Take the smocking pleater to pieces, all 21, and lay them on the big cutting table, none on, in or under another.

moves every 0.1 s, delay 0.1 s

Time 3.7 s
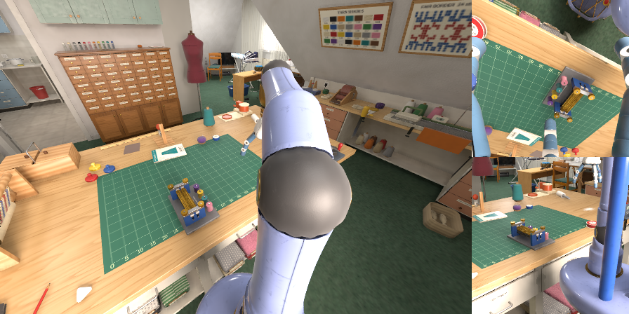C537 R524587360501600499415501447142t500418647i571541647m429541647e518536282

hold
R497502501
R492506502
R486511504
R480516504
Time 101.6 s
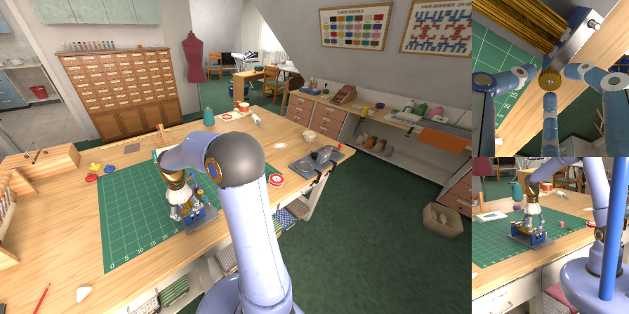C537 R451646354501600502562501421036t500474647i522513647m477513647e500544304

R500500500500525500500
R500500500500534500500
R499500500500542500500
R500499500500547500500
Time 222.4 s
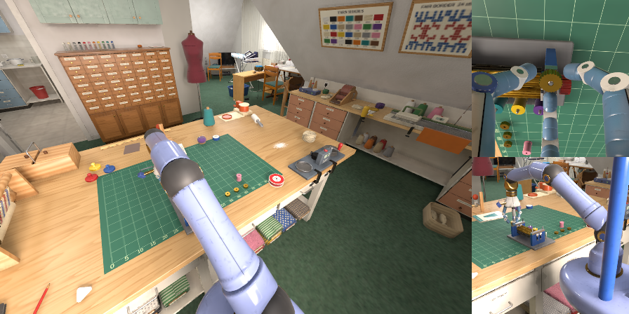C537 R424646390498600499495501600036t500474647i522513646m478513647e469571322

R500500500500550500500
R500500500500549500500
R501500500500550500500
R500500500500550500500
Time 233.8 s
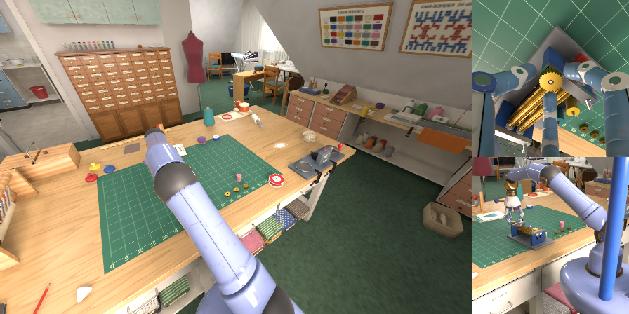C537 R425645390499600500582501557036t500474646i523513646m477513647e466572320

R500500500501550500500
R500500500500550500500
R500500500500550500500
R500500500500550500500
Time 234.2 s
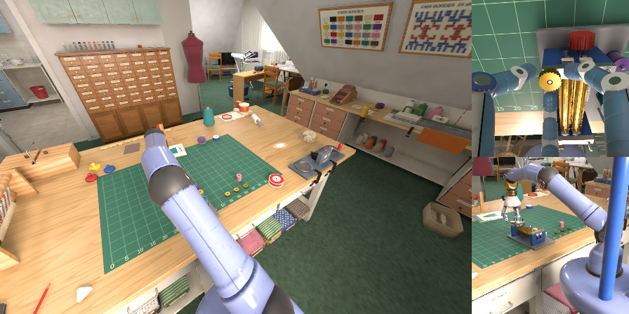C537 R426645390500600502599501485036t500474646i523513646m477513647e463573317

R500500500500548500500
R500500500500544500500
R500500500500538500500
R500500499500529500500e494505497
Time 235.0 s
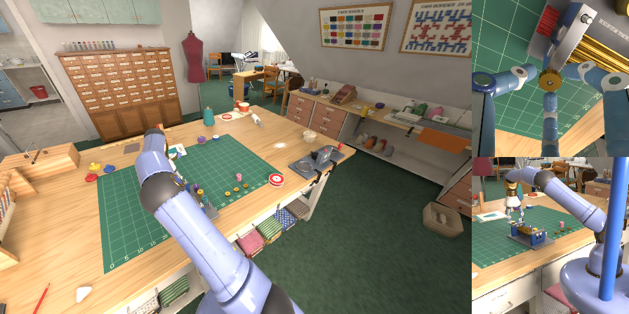C537 R426645388501600501553501415036t500474646i523513646m477513647e459576315

hold
Rt500502500i498499500m503499500
Rt500505500i496498500m505498500
hold
Rt500505500i496498500m505497500
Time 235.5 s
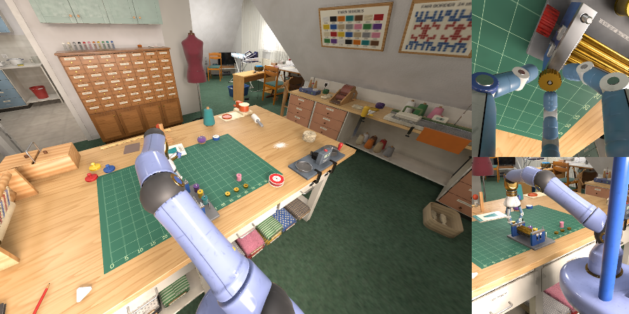C537 R426645388501600501554501416029t500478646i520511646m481511647e459576315

Rt500505500i496498500m505497500
Ri496498500m505497500
Rt500499500i496498500m502498500
Rt500503498i496498498m505497497
Rt500509496i491495495m511494494
Rt500514494i485492491m516491490
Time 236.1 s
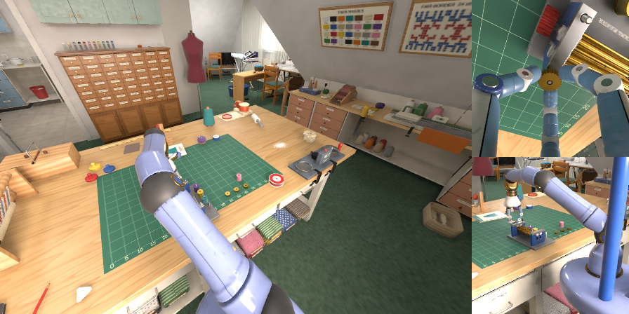C537 R426645388501600501554501416021t500481646i517509646m485509647e459576315

Rt500514494i485491491m517490490
hold
Rm516490491
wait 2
R500499500500492500500
R500499500500483500500
R500499500500474500500
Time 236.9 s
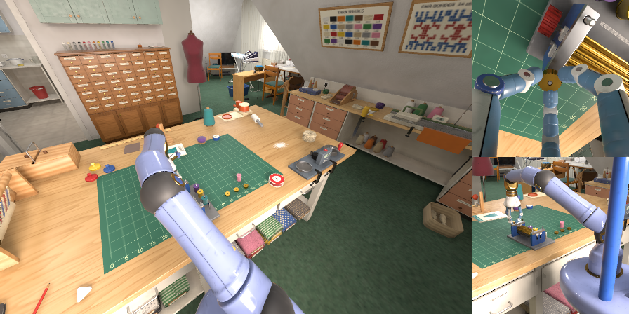C537 R426645389501600501563501423020t500482646i516509646m485509646e460576316

R500499500500467500500
R500499500500459500500
R500498499500453500500
R500498499500450500500
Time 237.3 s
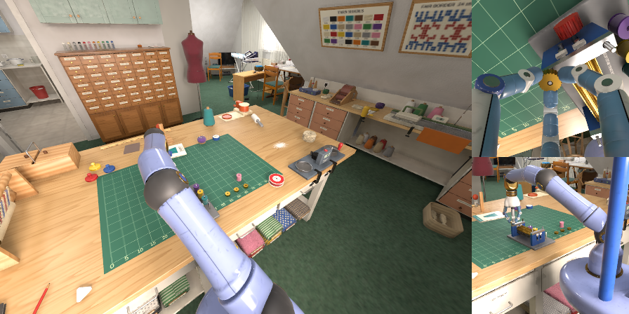C537 R426645389500600502596501471020t500482646i516509646m485509646e462574317

R500498499500450500500
R500498499500450500500
R500498500500451500500
R500498499500450500500
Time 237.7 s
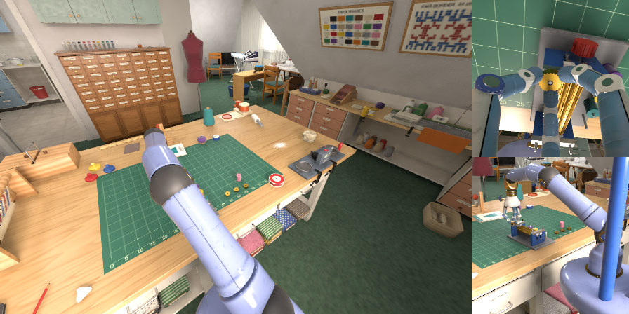C537 R426645390499600501590500543020t500482646i516509646m485509646e465573319

R500498499500450500500
R500498499500450500500
R501498500500450500500
R501498500500450500500
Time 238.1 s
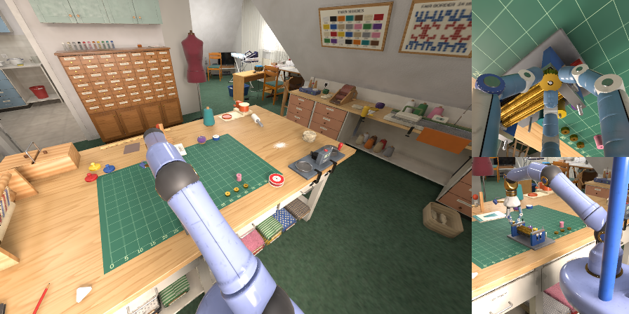C537 R425645390499600500537500593020t500482646i516509646m485509647e468571321

R501498500500450500500
R500498500499450500500
R500498499499450500500
R501498499500449500500
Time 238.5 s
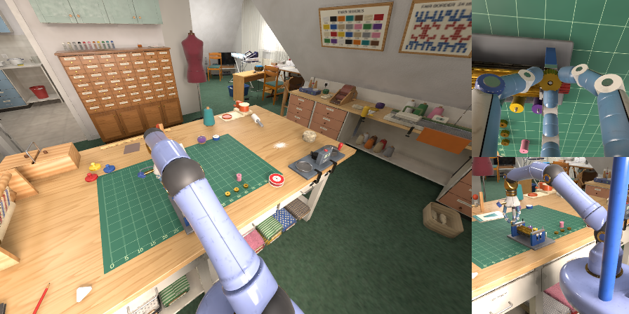C537 R424645390499600499474501596020t500482646i516509646m485509647e470571322

R501498499500450500500
R501498500500451500500e504498503
R500498500500450500500
R500498499500450500500
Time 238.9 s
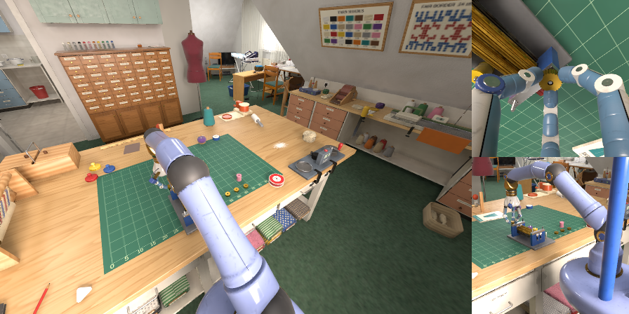C537 R423645389500600499411501545020t500482646i516509646m485509647e473570325

R500498500500450500500
R500498500500450500500
R501498499500450500500
R501498499499450500500
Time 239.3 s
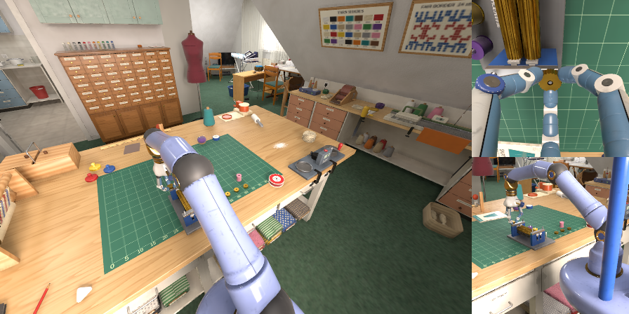C537 R424645388501600499404501472020t500482646i516509646m485509647e476570327

R500498499500450500500
R500498500500450500500
R500498499500450500500
R501498500500450500500
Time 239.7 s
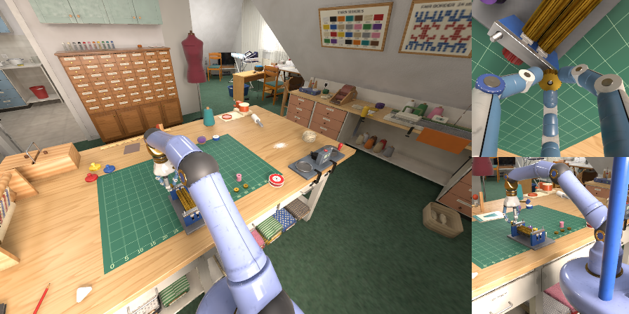C537 R425645388502600500448501415020t500482646i516509646m485509647e479571329

R501497500500450500500
R501497500500450500500
R500497499500451500500
R500497499500455500500
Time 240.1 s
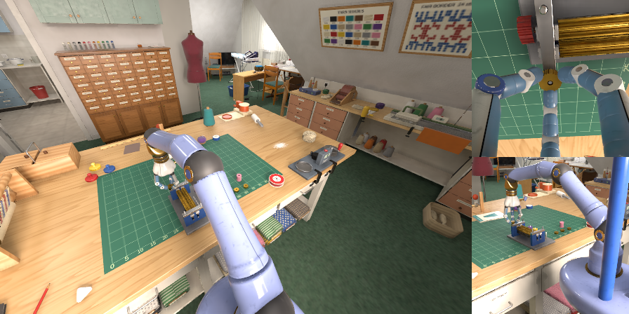C537 R426645388502600501519500402020t500482646i516509646m484509647e481572331

R500497500500461500500
R501497500500470500500i486492493m517489490
R501497499500479501500
R500499499500489500500
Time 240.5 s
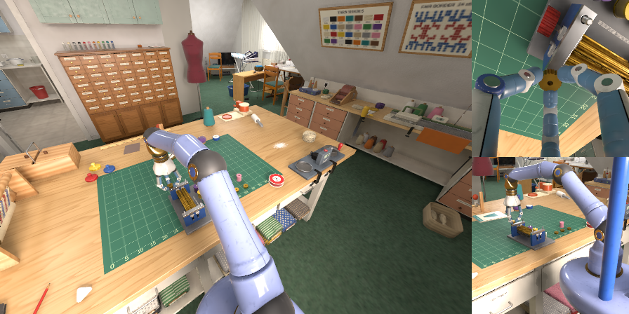C537 R426644389501600501561501421020t500482646i516508645m485509647e483572333

hold
hold
hold
R501499500i485494493
R500497500
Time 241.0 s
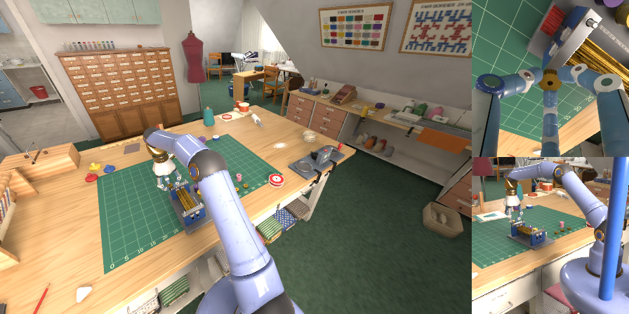C537 R426644389501600502563500423020t500482646i516508646m485509647e483572333

R500495500
R500495499
R500494499
R500493500
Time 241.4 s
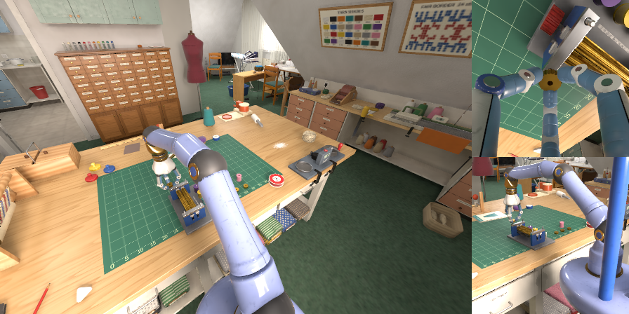C537 R426642388501600502563501422020t500482646i516509646m484509647e483572332

R500492500
R500492500
R500491500500502500500
R501490501500504500500
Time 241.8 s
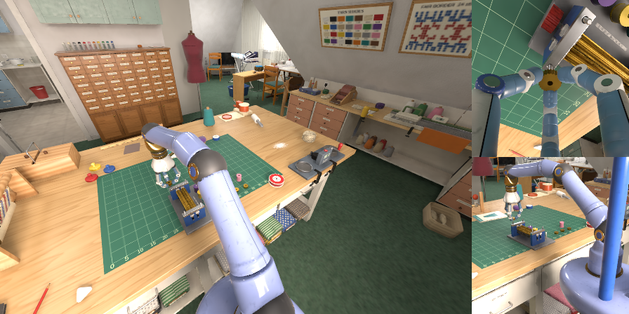C537 R426639389501600502562501422020t500482646i516509646m484509647e483571332

R506491502500506500500
R512493503500508500500
R518496505500510500500
R523499507500512500500
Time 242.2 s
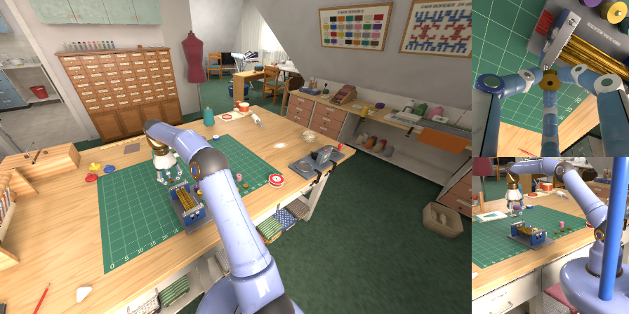C537 R429636389501600502555501416020t500482646i516509646m484509647e484570332

R528499509500515500500
R531499511499517500500
R534500511499518500500
R535501511500518500500
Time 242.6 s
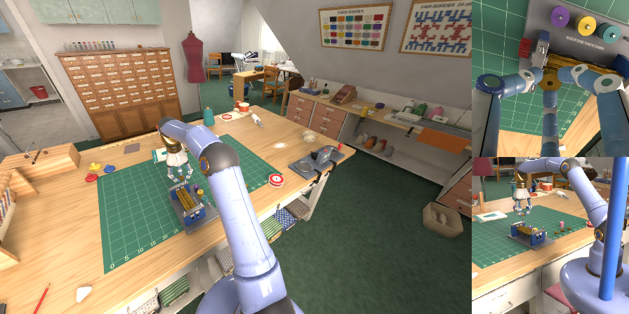C537 R443636394501600501531500405020t500482646i516509646m484509647e492565331

R536500511500518500500
R536500512500518500500
R536501513500519500500
R536500512500519499500
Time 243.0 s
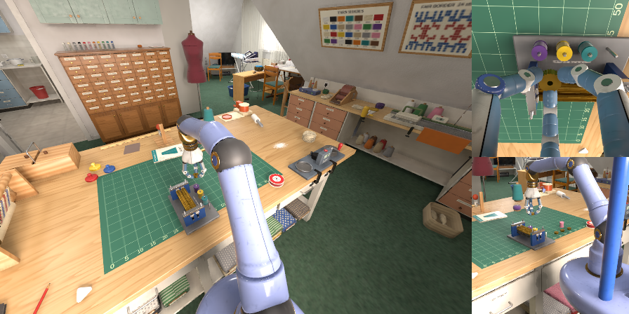C537 R458637399501600501504501400020t500482646i516509646m484509647e499562331

R536501511500518499500
R534503510500518500500
R532505509500518500500
R531505509500518499500t499512494i486494493m518489489
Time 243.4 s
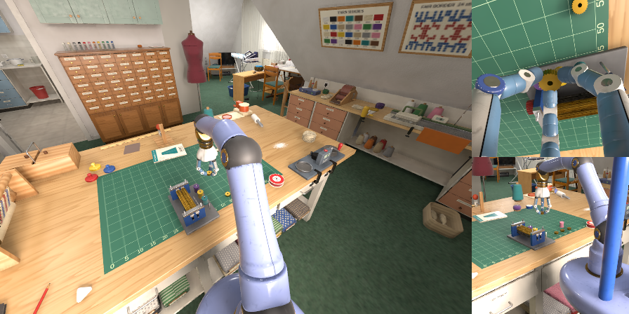C537 R473638403501600500477500403020t500482646i516509646m484509647e505561331

R531505508500519499500
R532506508500519500500
R531505509500518500500
R532506510500518500500
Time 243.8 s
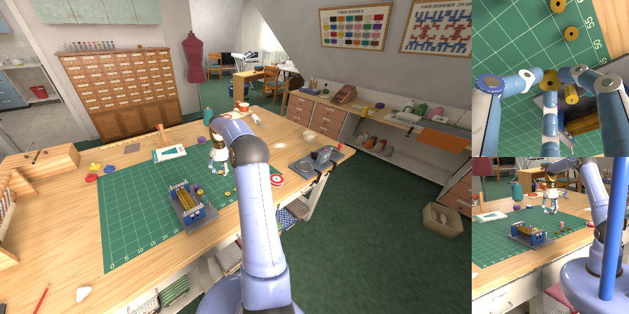C537 R486641407501600499451500413020t500482646i516509646m484509647e509561332

R532506510500518500500
R532506509500518500500e506503503
R531506508501519499500
R530506508501519499500
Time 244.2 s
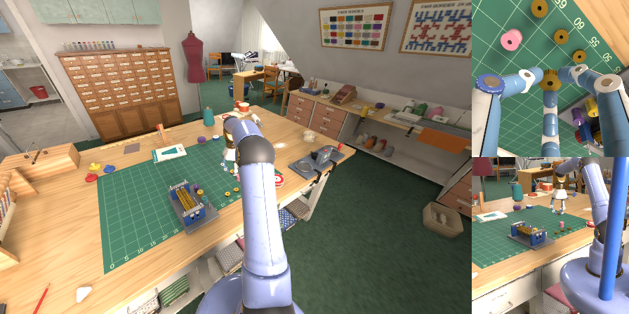C537 R497643410501600499432500427020t500482646i516509646m484509647e512562333

R532506509500519500500
R531506509500518500500
R532506509500518500500
R531507509500518500500
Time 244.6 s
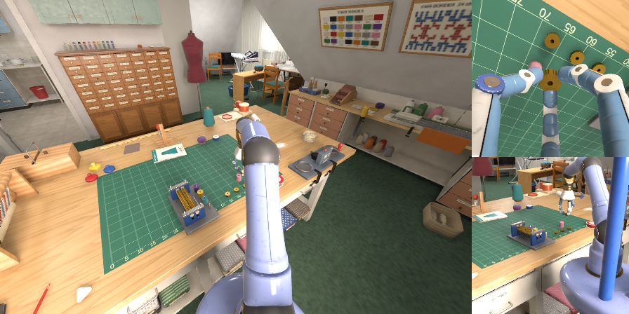C537 R512646414501600499412500452020t500482646i516509645m484509647e517565337

R529510509500519500500
R524514507500518500500
R518518505501518499500t499511495i486495494
R512522503501518499500
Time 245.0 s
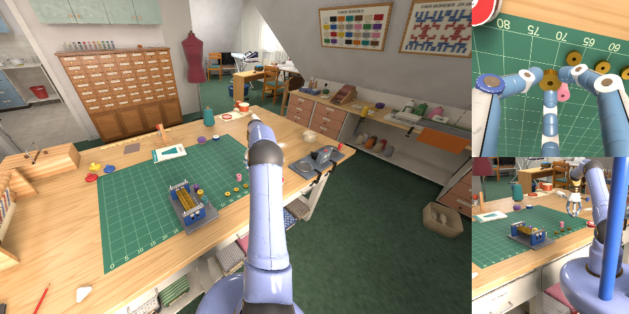C537 R522652418501600499403501478020t500482646i516509646m484509647e520570340

R506525501500516500500
R502527501500514500500
R501523501500512500500
R500519500500510500500
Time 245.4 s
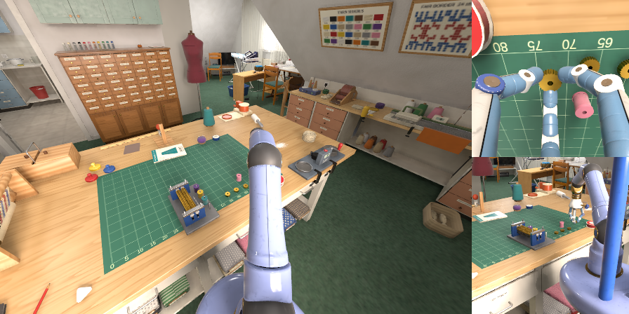C537 R524663419501600498400501499020t500482646i516509646m484509647e520574343

R500515499
R500513499
R500509500
R500504500
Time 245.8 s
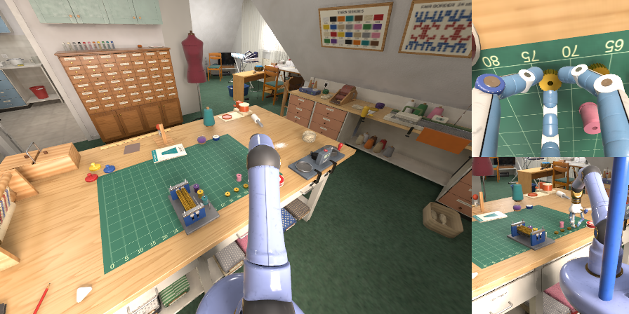C537 R524669419500600498400500504020t500482646i516509646m484509647e519576344

R499501500
hold
hold
R500501500500501500500t499509496i490496495m514492492
Rt500503499i496498499m505497498
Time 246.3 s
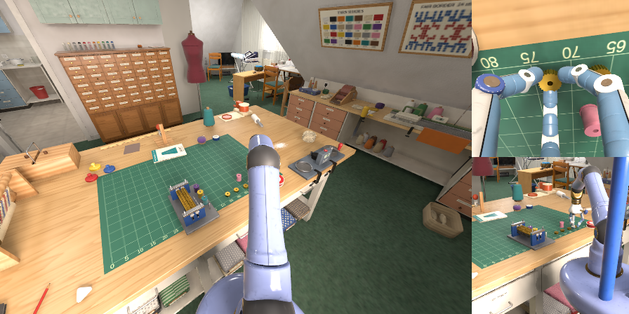C537 R524669419500600498400501504020t500482646i516509646m484509647e519576344

R500500500500500500500t500499500i501500500m499500500
Rt500499500i501501500m499500500
Rt500498500i502501500m499501500
Rt500498500i502502500m498501500
Rt500494500i505503500m494503500
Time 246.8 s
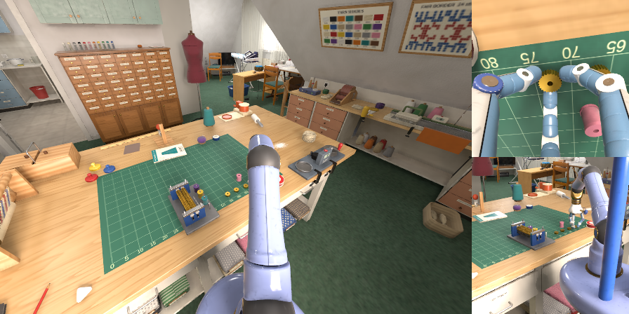C537 R524669419500600498400500504025t500479646i518510646m482510647e519576344

Rt500494500i505503500m494504499
hold
Rm498501500
hold
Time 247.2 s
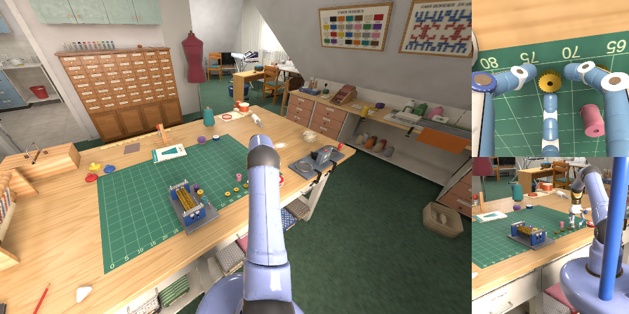C537 R524669419500600498400501504037t500473646i523513646m477513647e519576344

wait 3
R500496500t500497500i503502500m498502500
R500491500
R500485499
R499481497
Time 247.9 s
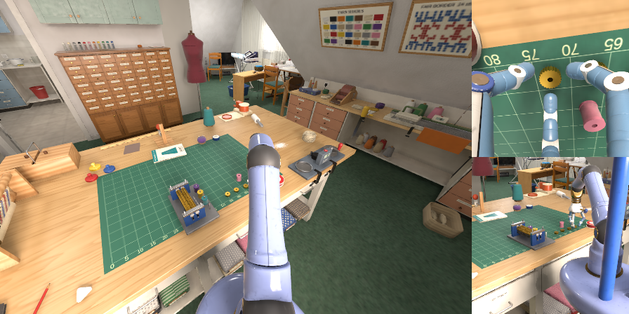C537 R524666419500600499400501504042t500471646i525515646m475515647e519575344

R494477493500502500500m499500500
R488475488500505500500
R479478481500508500500
R472481476499510500500
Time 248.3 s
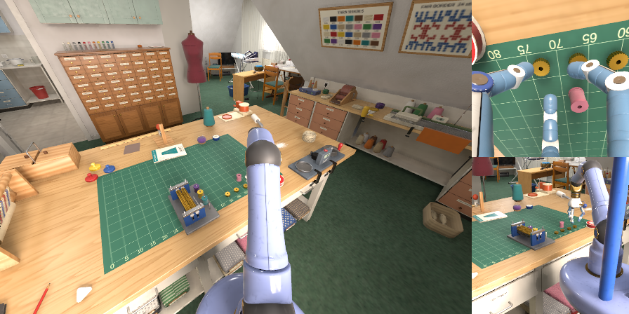C537 R520657415500600499400500509043t500470646i526515646m474515647e518569339

R469483474499511500500
R469484474499511500500
R469484474499511500500
R469484473499511500500
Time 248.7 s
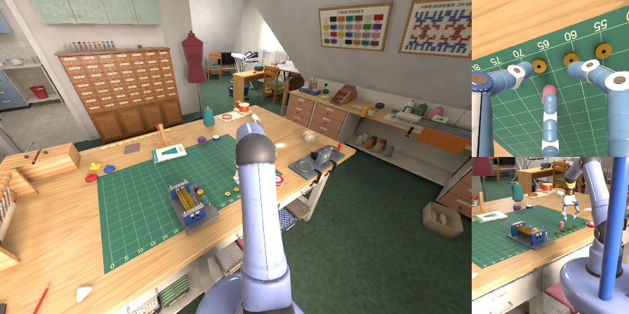C537 R505649403500600499404501527043t500470646i526515646m474515647e510556327

R469484473500511500500
R470485474500511500500
R470486474499512501500
R469487474499512501500
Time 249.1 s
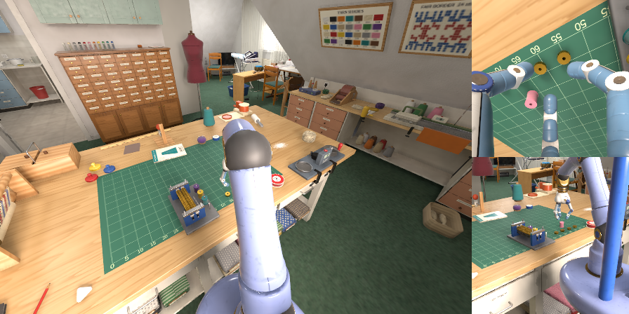C537 R492642392500600499410500543043t500470646i526515646m474515647e505549317

R468489473499512500500
R468491473499512500500
R467494472499512500500
R467496471499513500500
